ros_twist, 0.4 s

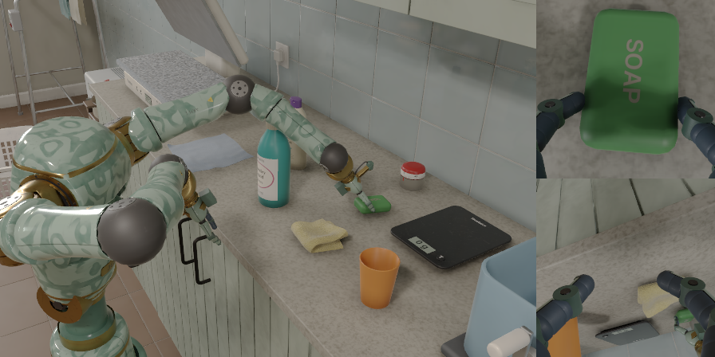R 292 56 110, 34 33 -88, -48 87 14, 33, tips 0 -22 97, 0 22 97. L 551 388 29, 44 39 -81, 58 -81 -7, 46, tips 0 31 97, 0 -26 97. Camera 621 -768 707, -23 85 -48, 97 26 0

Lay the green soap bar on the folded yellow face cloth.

right_twist: {linear: {x: -0.001, y: 0.000, z: 0.000}, angular: {x: 0.00, y: 0.00, z: 0.00}}
right_gripper: {position: 0.033}
right_thumb: {thumb_x: 0.000, thumb_y: 0.000, thumb_z: 0.000}
right_index: {index_x: 0.000, index_y: 0.000, index_z: 0.000}
left_twist: {linear: {x: -0.008, y: -0.016, z: 0.074}, angular: {x: 0.00, y: 0.00, z: 0.00}}
left_gripper: {position: 0.031}
left_thumb: {thumb_x: 0.000, thumb_y: 0.008, thumb_z: 0.004}
left_index: {index_x: 0.000, index_y: -0.004, index_z: 0.005}
